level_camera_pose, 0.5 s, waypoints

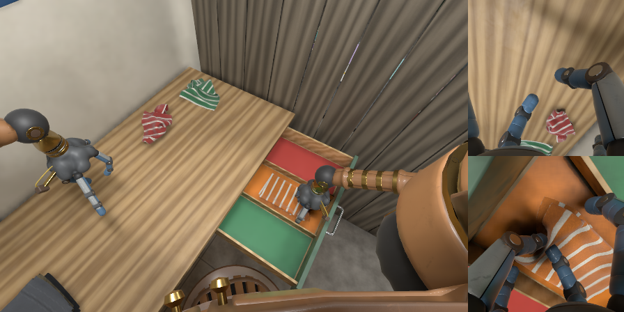R 333 1014 385, 0 100 0, -83 0 56, 2, tips 0 -10 178, 85 0 179, 0 11 177, -84 0 179. L -470 700 369, 6 100 5, -89 8 -45, 44, tips 0 32 179, 146 0 157, 0 -31 179, -146 0 157. Base. Head -15 57. Camera 1739, 0 84 54, 100 0 0
R583754346500600500417500556002t500500500i500500500m500500500r500500500 L382675342506600505411508455044t500500500i500500500m500500500r500500500 B500500500 E500500

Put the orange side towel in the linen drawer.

R584755346500600500417500556000t500510494m500488493 L382675342507600506411508455044
